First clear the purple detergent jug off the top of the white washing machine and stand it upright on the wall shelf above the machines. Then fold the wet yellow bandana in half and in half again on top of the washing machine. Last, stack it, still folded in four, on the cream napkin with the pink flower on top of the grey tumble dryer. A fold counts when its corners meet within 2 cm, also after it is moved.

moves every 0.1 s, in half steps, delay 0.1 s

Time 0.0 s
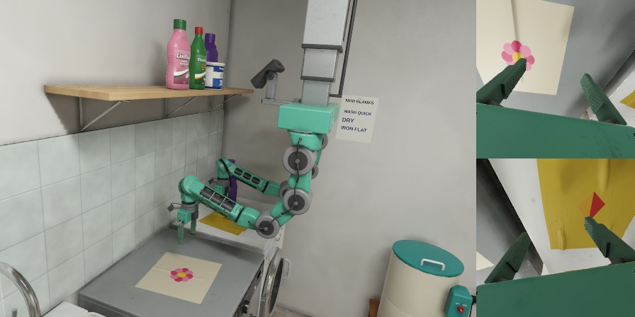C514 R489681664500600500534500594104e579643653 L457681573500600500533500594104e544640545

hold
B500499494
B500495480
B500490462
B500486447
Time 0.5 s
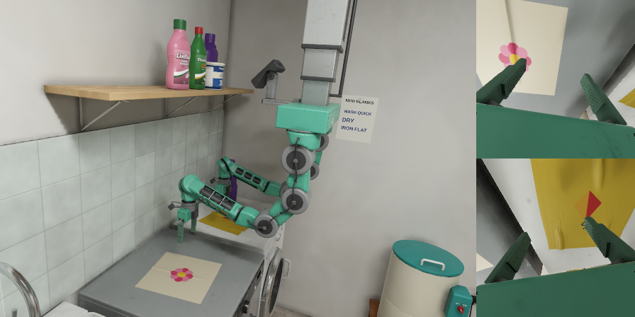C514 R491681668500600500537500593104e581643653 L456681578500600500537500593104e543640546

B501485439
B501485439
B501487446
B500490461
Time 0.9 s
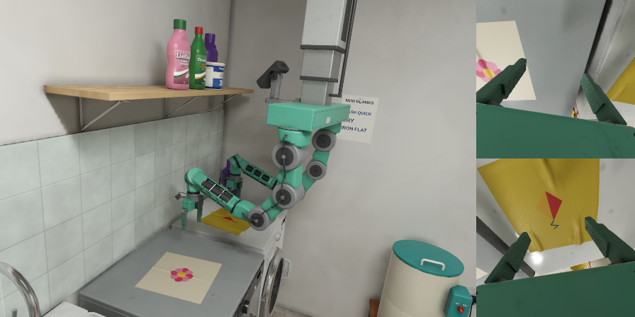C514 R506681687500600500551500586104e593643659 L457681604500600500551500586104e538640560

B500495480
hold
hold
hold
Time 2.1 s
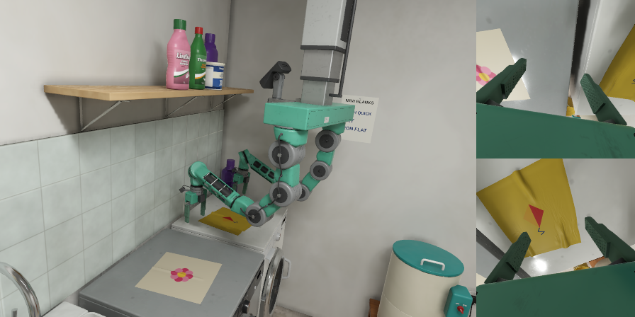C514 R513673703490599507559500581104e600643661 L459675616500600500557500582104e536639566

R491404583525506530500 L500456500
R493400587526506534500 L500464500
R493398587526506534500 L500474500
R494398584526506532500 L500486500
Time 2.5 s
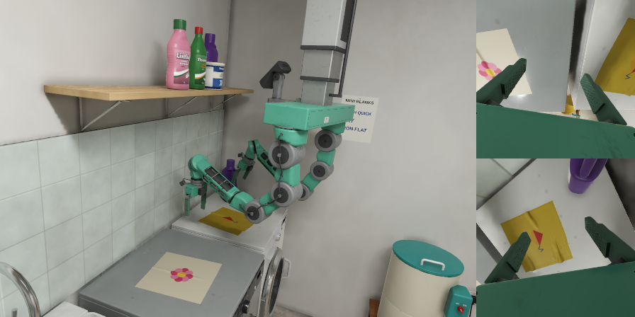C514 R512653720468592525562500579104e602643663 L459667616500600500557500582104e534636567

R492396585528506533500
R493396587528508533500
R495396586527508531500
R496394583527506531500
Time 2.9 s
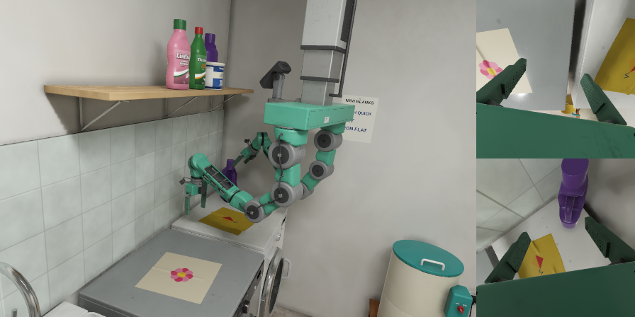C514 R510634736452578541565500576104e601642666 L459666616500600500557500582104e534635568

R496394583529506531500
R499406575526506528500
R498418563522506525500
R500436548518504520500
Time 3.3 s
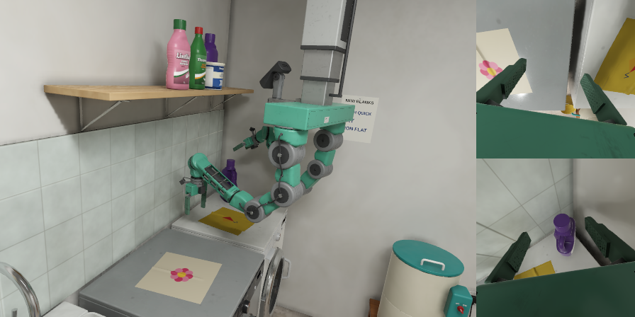C514 R510610754439554558569500573104e600641671 L459666616500600500557500582104e534635568

R500456533515502513500
R499478518
hold
hold
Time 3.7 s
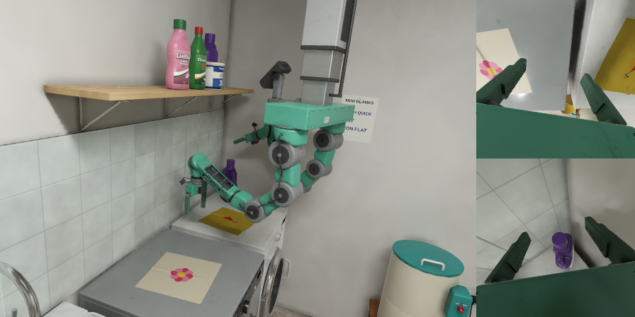C514 R509602760436544563570500572104e599640673 L459666616500600500557500582104e534635568

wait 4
R499500498
hold
hold
hold
R500504500 L500504500
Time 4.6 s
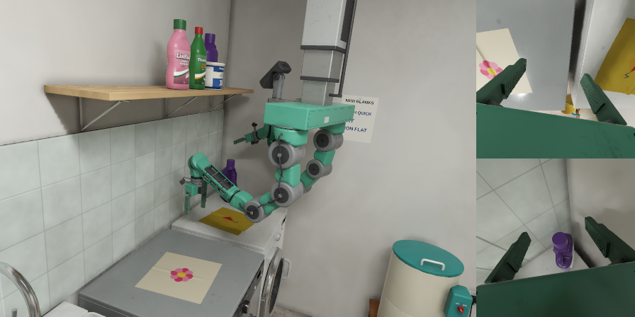C514 R509602760436544563570500572104e599640673 L459666616500600500557500582104e534635568

R500514500e500514500 L500514500e502508499
R500528500e500530500 L500528500e502524499
R500542500e502542499 L502542499e502538499
R500550500e505546496 L500550500e502546499
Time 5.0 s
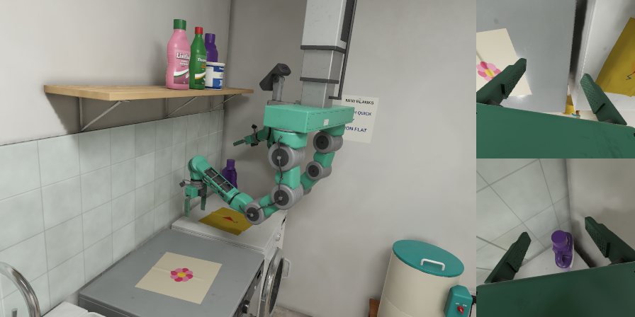C514 R509606760436544563570500572104e599643673 L459669616500600500557500582104e534638567

R500552500e505546496 L500550500e502548499
R500546500e502544499 L500544500e500544500
R500540500e500542500 L498540501e500542500
R500540500e500542500 L500542500e500542500
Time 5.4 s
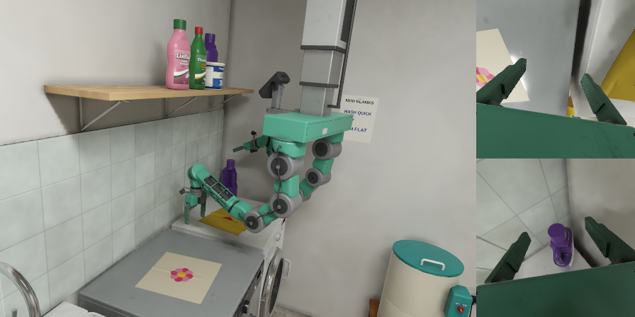C514 R509617760436544563570500572104e600652672 L459680616500600500557500582104e534647567

R500540500e500542500 L500540500e500542500
R500544500e500544500 L500542500e500542500
R500544500e500544500 L500544500e500544500
R500544500e500544500 L500544500e500544500
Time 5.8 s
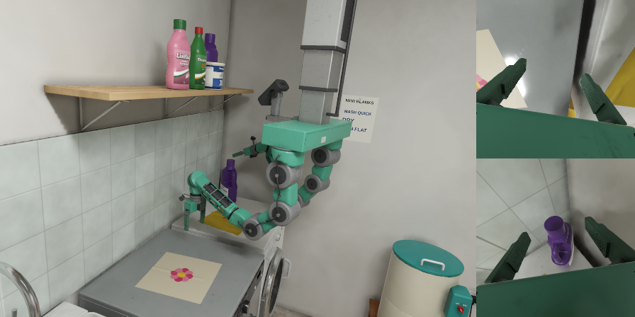C514 R509626760436544563570500572104e600661672 L459689616500600500557500582104e534656567

R500542500e500544500 L500542500e500542500
R500538500e499542503 L500538500e500540500
R500524500e494536505 L500526500e498534501
R500510500
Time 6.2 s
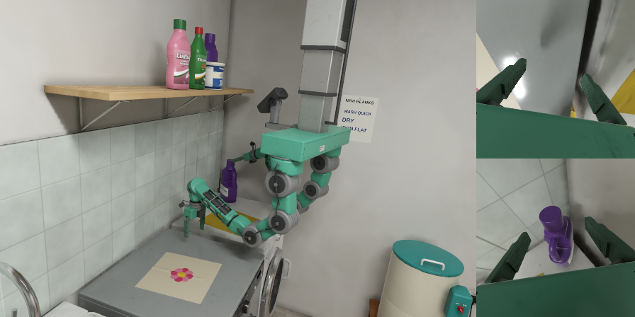C514 R509634760436544563570500572104e600670672 L459698616500600500557500582104e534665567

hold
hold
hold
hold
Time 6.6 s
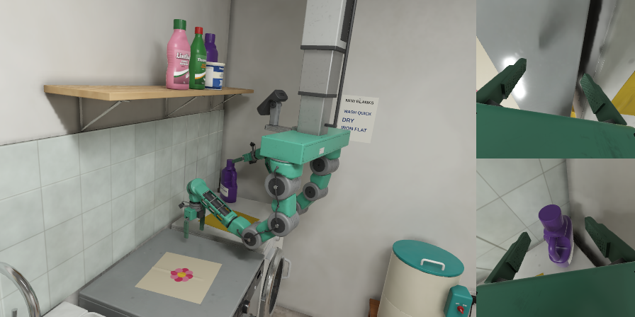C514 R509635760436544563570500572104e599673673 L459698616500600500557500582104e534667567

R486512508501500502496
R471524518501500502491
R455536527
R448538535500500500488
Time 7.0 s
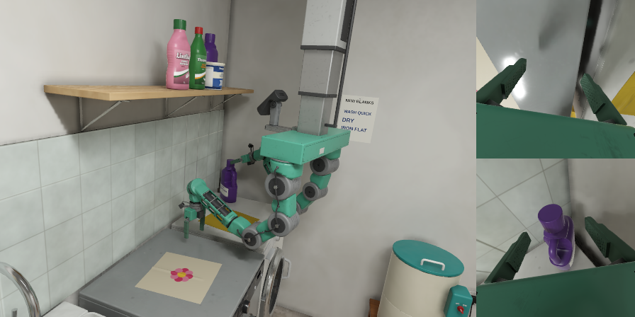C514 R505638763436543563570500572104e598673673 L459698616500600500557500582104e534667567

R446534542
R449530543
R457520537
R469514527
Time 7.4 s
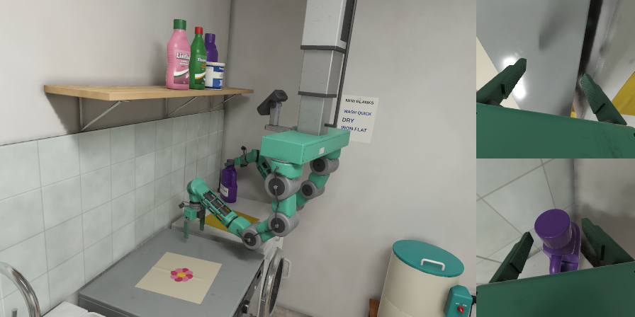C514 R494645771436544563570500572092e594670677 L459698616500600500557500582104e534667567

R483506516
hold
hold
R502500499500500500460
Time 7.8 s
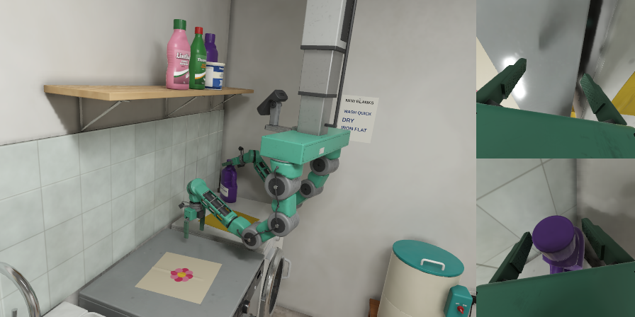C514 R491646774436544563570500572092e591668679 L459698616500600500557500582104e534667567

R500500500500500500460
R500498500500500500460
hold
hold
R500500500500500500460
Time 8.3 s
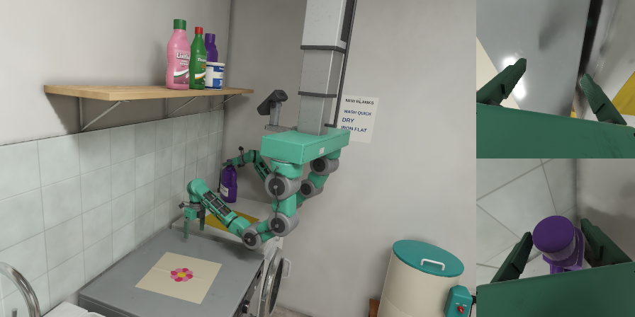C514 R491646774436544563570500572086e591668679 L459698616500600500557500582104e534667567

R500500500500500500460
R500500500500500500460
R500500500500500500460
R500500500500500500460
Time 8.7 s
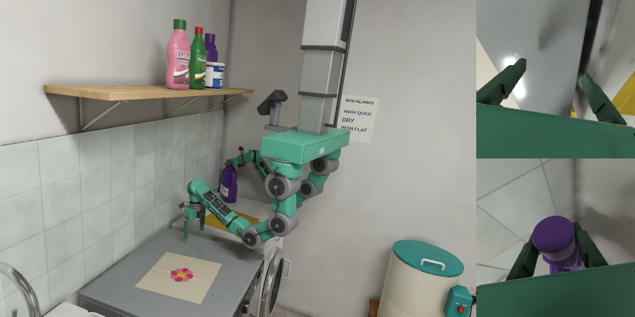C514 R491646774436544563570500572057e591668679 L459698616500600500557500582104e534667567

R500500500500500500490
R500500500500500500490
R500500500500500500490
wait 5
R500490500
R500476500
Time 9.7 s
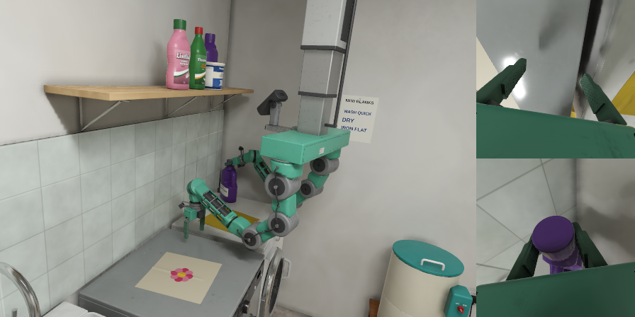C514 R491646774436544563570500572056e591668680 L459698616500600500557500582104e534667567

R503454497
R508430494
R521402488
R537380481
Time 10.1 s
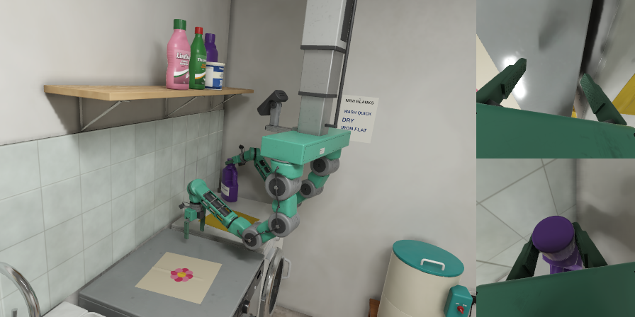C514 R493642772436547562570501572056e590667681 L460698615500600500557500582104e534667567

R557398466506498504500
R573420452
R583442445501496502500
R584442442
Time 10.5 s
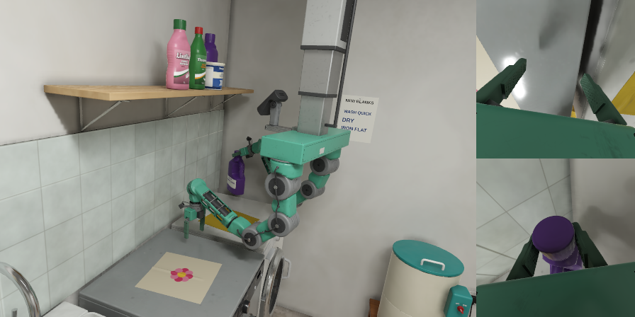C514 R503627766435545562569500572056e591666681 L459698615500600500557500582104e534667568

R583438445503498503500
R582440448503498503500
R583442445503496503500
R583446445503496503500
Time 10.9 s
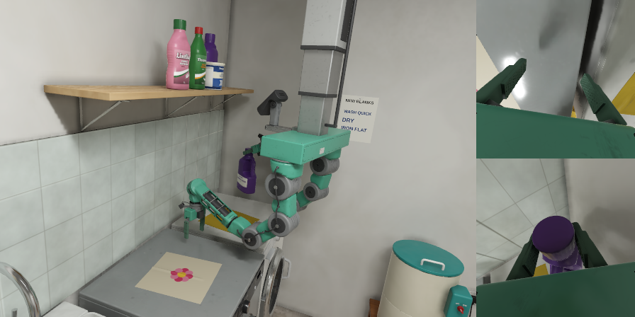C514 R520619753434545560567500574056e597669677 L459698615500600500557500582104e534667567

R583446445
R581440446503498503500
R573426452
R560410462502498504500
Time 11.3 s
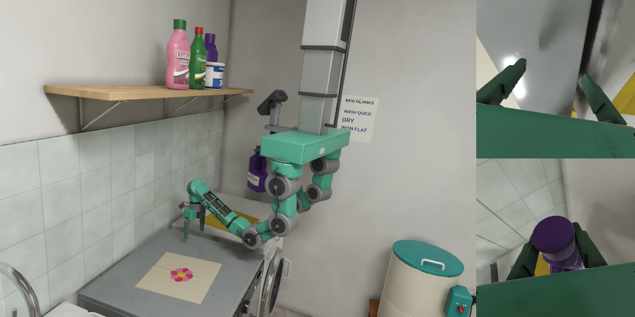C514 R539609740432545559566500576056e602669676 L459698615500600500557500582104e534667567

R536396477503498503500 L498500505
R517392490503498503500
R505400498
R503414501
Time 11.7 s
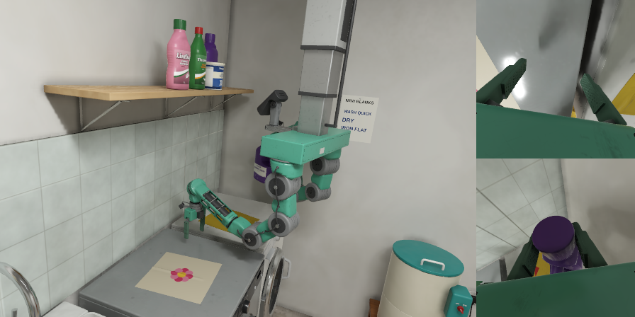C514 R546591735432545557565500576056e598657685 L459698615500600500557500582104e534667567

R502430499
R502446499e494466507 Le500502500
R500468500
R501480502
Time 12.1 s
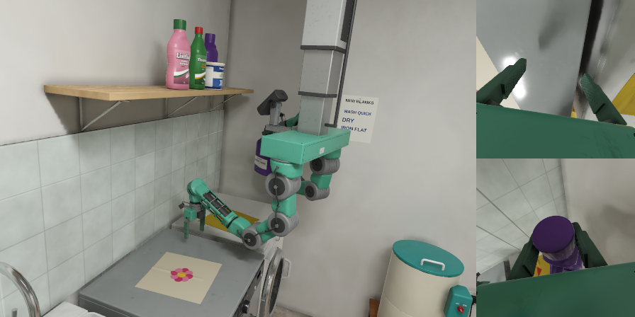C514 R546580735432545558565500576056e595646690 L459698615500600500557500582104e534667567

hold
hold
R502488499
hold
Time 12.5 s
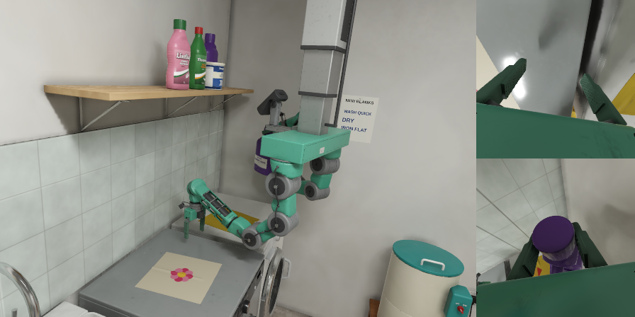C514 R546579736432544558565500576056e595645690 L459698615500600500557500582104e534668567

hold
R503484501 L500494504
R503476501e499482503 L500486504e500486500
R503464501e499472503 L498476505e500474500
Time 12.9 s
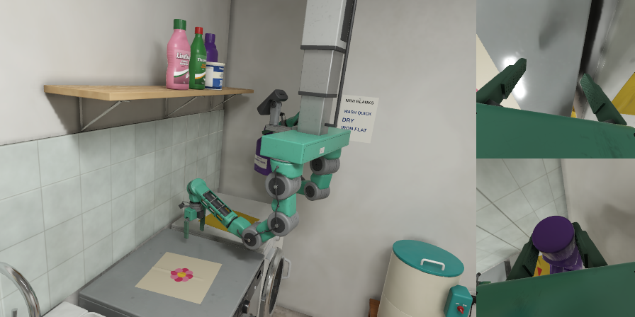C514 R546579735431545558565501576056e595645690 L460698615500600500557500582104e534667567

R501454502e498462501 L497466503e500464500
R501448502e499454503 L497460503e502458499
R500440500e499448503 L499452503e500452500
R502434499e497440503 L500444504e500448500
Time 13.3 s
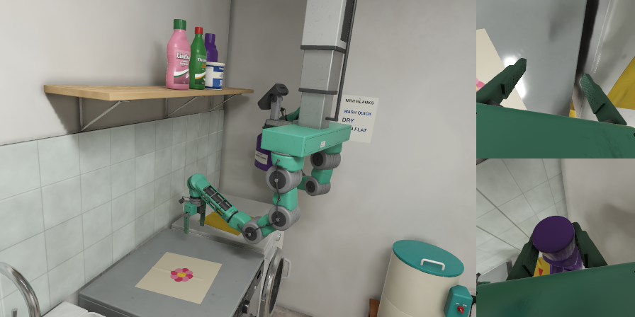C514 R546573736432544558565500576056e595638690 L459691615500600500557500582104e534660567

R502430499e498436505 L500440504e498446501
R503432501e498440505 L500444504e498448501
R503440501503500503500e499446503 L500452504e500452500
R503444501e499450503 L499456503e500456500
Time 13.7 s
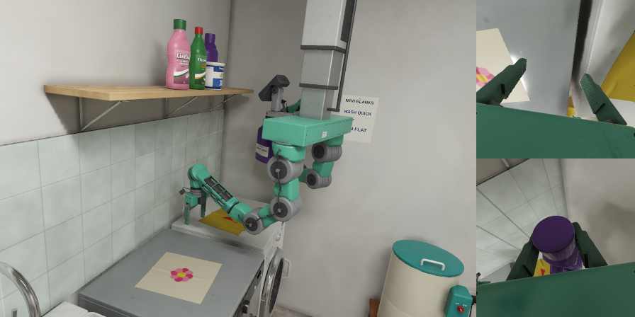C514 R546559735431545558565500576056e595626691 L459678615500600500557500582104e534649568

R502448499e499452503 L499458503e500458500
R500446500501500502500e497448503 L497456503e500458500
R500448500e499450503 L498458505e500458500
R503448501e499452503 L498458505e500458500
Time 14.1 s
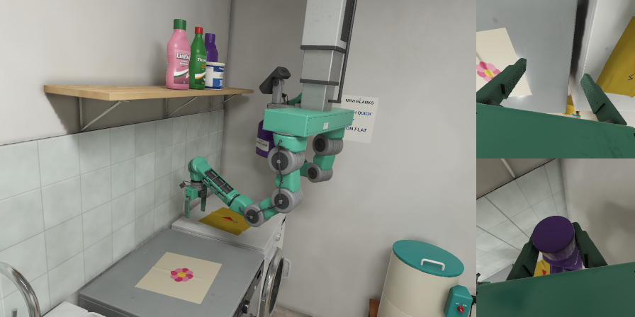C514 R546550735431544558564500576056e595618691 L459669615500600500557500582104e534640568

R503446501e499450503 L499458503e500458500
R503446501e499450503 L499458503e500458500
R500444500e497448503 L499456503e500458500
R500448500e499452503 L500458504e500458500
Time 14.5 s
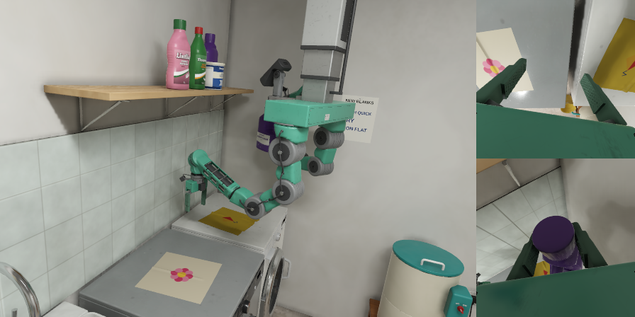C514 R546542735431544558565500576056e595609691 L459660615500600500557500582104e534631568

R502446499e499450503 L500458504e500458500
R503448501e499450503 L499458503e500458500
R503448501e499450503 L499458503e500458500
R502446499e497450503 L497456503e500458500
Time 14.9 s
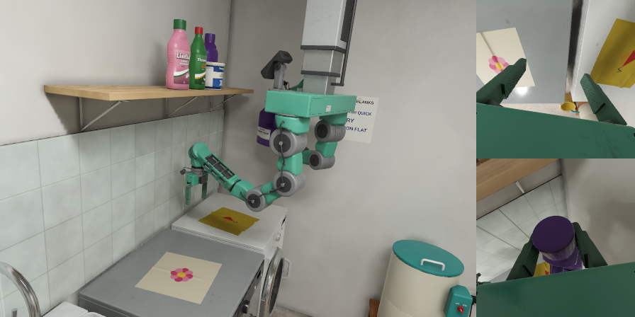C514 R546533735431544558565501576056e595600691 L459652615500600500557500582104e534622568

R502446499e497452503 L500458504e500460500
R500448500e499452503 L499460503e500460500
R501450502e499454503 L499460503e500460500
R502448499e499452503 L499460503e500460500
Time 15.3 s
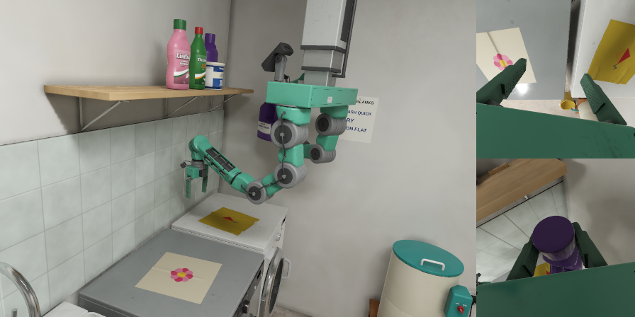C514 R546524736431544558565501576056e595591691 L459643615500600500557500582104e534614568

R502450499e499454503 L498462505e500462500
R502458499e500460500 L500468504e502464499
R503466501e502470499 L499476503e503468497
R503476501e500478500 L499486503e501482497
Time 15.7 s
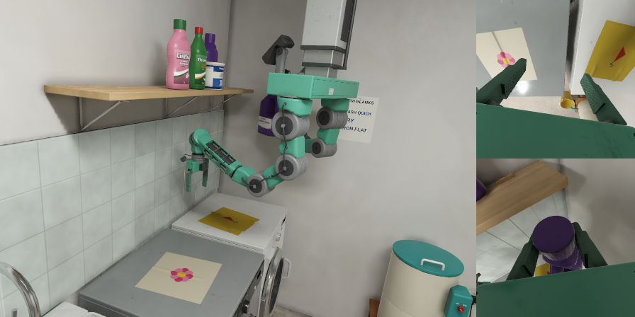C514 R546517735431544558565500576056e595584690 L459636615500600500557500582104e534606568

Re498496501
hold
R502486499
hold
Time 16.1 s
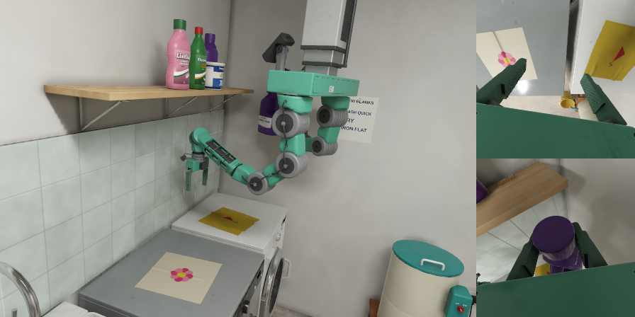C514 R546516736431544558565500576056e596582690 L459635615500600500557500582104e534604567

hold
hold
R500474500
R498460501e497472503
R497444499503498501500
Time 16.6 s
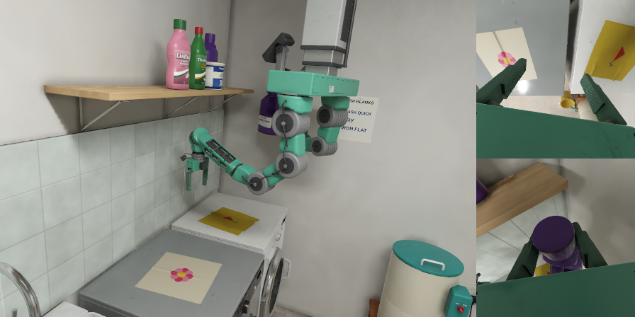C514 R546516736431544558565500576056e595581690 L459635615500600500557500582104e534604567

R497436499503496501500
R498422501
R496408502502496504500
R494394501503494503500
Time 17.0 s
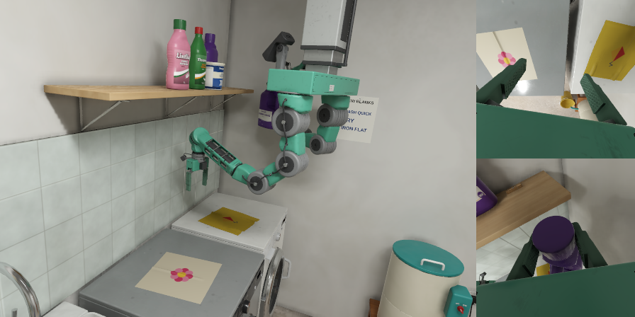C514 R545507736430544556563500578056e594571693 L459635615500600500557500582104e534603567

R493386499503494503500
R495380498503494503500
R495380498503494503500
R495380498503494503500
